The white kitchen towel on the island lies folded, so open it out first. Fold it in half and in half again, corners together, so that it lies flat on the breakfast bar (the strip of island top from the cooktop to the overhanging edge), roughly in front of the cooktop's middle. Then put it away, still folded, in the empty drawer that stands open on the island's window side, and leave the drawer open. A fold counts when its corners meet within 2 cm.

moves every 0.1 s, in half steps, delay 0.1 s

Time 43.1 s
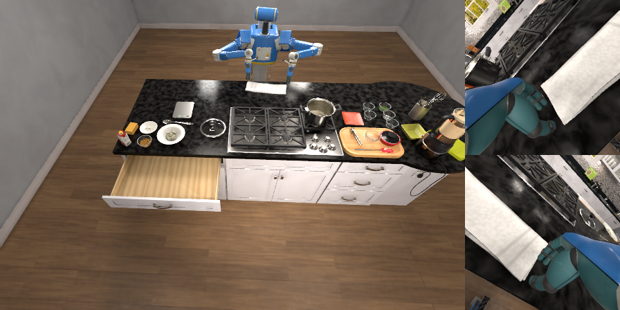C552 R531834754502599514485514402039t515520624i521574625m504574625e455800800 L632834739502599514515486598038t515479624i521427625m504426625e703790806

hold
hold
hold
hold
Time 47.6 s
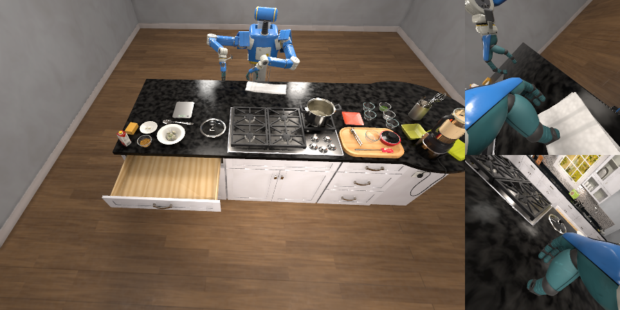C552 R474824734500600500495500400050t515514624i521579625m504579625e442783835 L543834743505600500600495494064t515493624i521414625m504414625e640805762

L484528504500506500500
L468560509500512500500e468526501
L462582511500514500500e464536503
L468576509500512500500
L482566506
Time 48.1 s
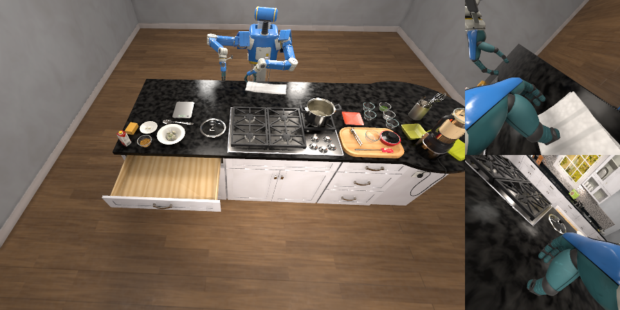C552 R474824734500600500495500400050t515514624i521579625m504579625e442783835 L537845744506600500599494487064t515493624i521414625m504414625e635811763

L494556504
L502534502
Lt500495500i500505500m500505500
L506498502t500494500i500503500m500501500
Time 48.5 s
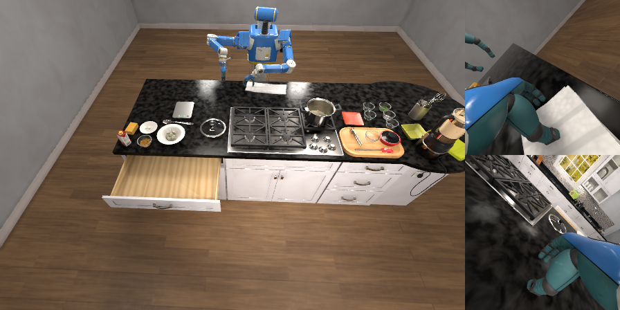C552 R474824734500600500495500400050t515514624i521579625m504579625e442783835 L536855744506600500599494485063t515493624i521414625m504414625e634815764

L510498502i500505500m500504500
L512498500t500495500i500505500m500505500
L512498500t500490500i500511500m500511500
L514498500t500499500i500501500m500501500
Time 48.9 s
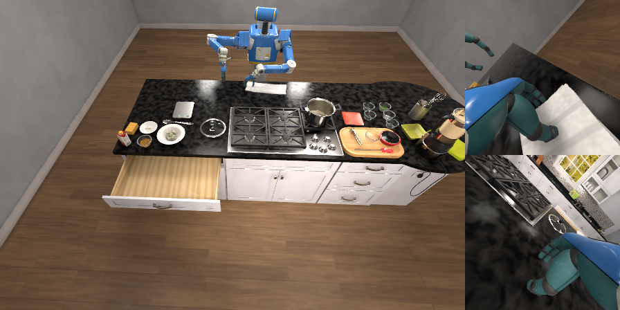C552 R474824734500600500495500400050t515514624i521579625m504579625e442783835 L537855744506600499599494485051t515486624i521421625m504420625e635815764

L514498500t501493500i500504500m500501500
L514498500t501487498i500507499m500503499
L512498500t501484498i500511499m500506499
L512500502t501486497i500509498m500506499
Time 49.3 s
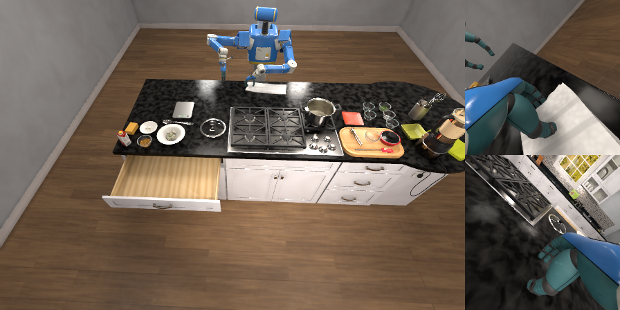C552 R474824734500600500495500400050t515514624i521579625m504579625e442783835 L539855743506600499599494485034t515476623i521429625m504425625e637815764

L512500502t501490498i500507498m500506499
L512498500t501493499i500506499m500506500
L512498500t500495500
Lt500495499i499505500m500504500
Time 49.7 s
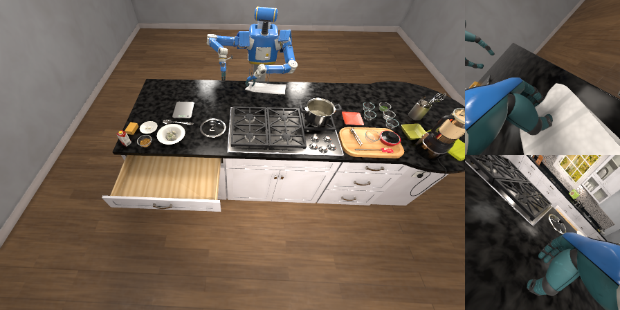C552 R474824734500600500495500400050t515514624i521579625m504579625e442783835 L541855743505600499599494485015t516465621i521437623m504432624e639816764

L508494502t500495499i499506499m500504499
L516472500t500495499m500504499
L528446497t501494499i500506499m500504500
L540428495i500506499
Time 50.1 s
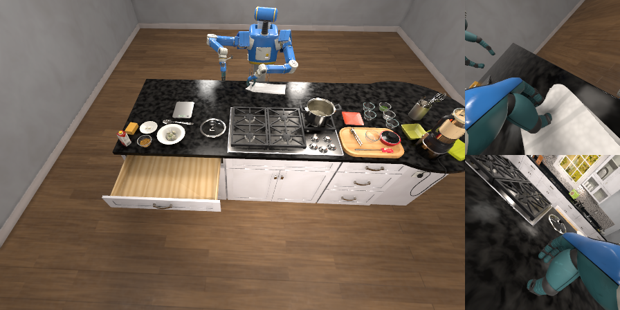C552 R474824734500600500495500400050t515514624i521579625m504579625e442783835 L543852743506600499599494485009t516462622i520440624m504436624e641814764

L548428495500500502500t501493498m500503500
L562430493500500506500t501492498i500507498m500504499
L576434490502500510500e568480513
L588438488502500514500i500507498
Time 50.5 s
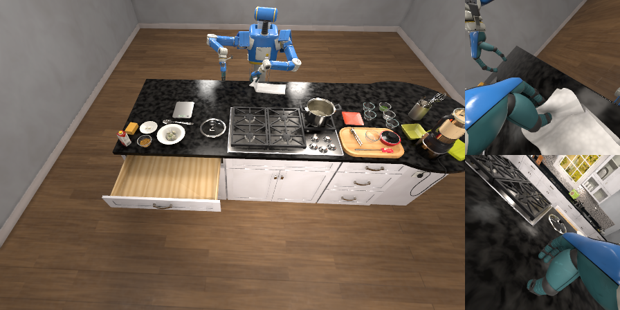C552 R474824734500600500495500400050t515514624i521579625m504579625e442783835 L553839741503600499599497485006t516461622i521441624m504439624e651809765

L594444488502500516500t501492497i500507498m501503499
L596456488502500514500i500508498
L598472488502500514500
L596494488502500512500
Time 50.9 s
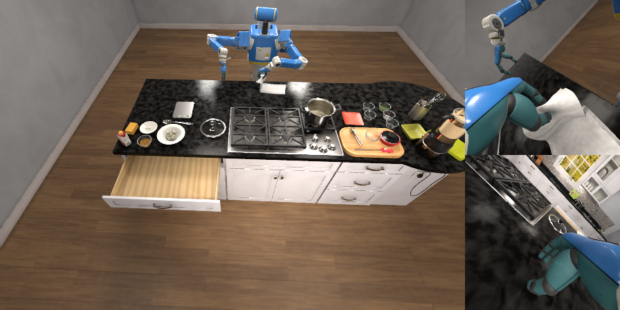C552 R474824734500600500495500400050t515514624i521579625m504579625e442783835 L570829739493600501599507485004t516461622i522442625m505441624e667809771

L594514488502500512500t500491497i499508497m500503500
L592526488502502510500
L594534488502500510500
L594538488502500510500i499509497e551522547
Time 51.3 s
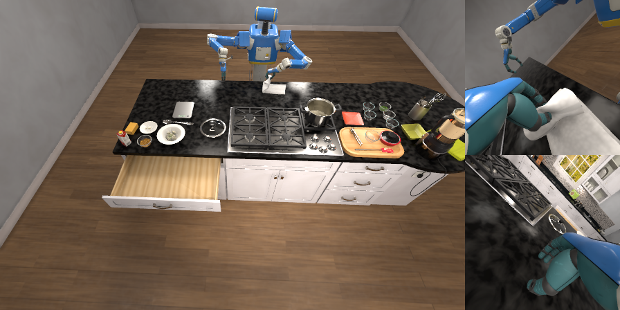C552 R474824734500600500495500400050t515514624i521579625m504579625e442783835 L588832736485599502598515485004t516461622i521442625m505442624e679815780

L588536488502500510500t501490497
L560522493m500503499
hold
hold
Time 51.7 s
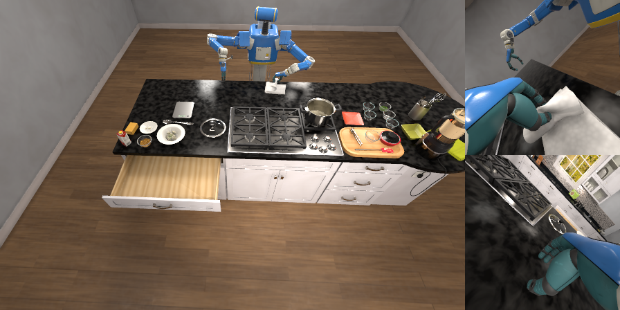C552 R474823734500600500495500400050t515514624i521579625m504579625e442783835 L602838734479598503597521485003t516460623i521442625m505442624e685817786

L498498502
Lm500503499
hold
R502496502 Li500510497
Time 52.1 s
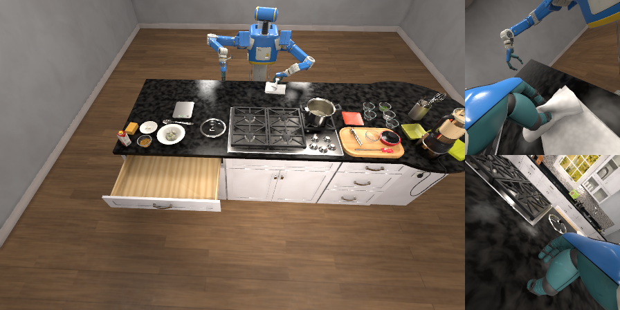C552 R474824734500600500495500400050t515514624i521579625m504579625e442783835 L602839734480598503597521485003t516460623i521442625m504442624e685817786

L504498500
hold
Lt500489496
Lm500503498
hold
Lm500503499
hold
L512508502500500504500
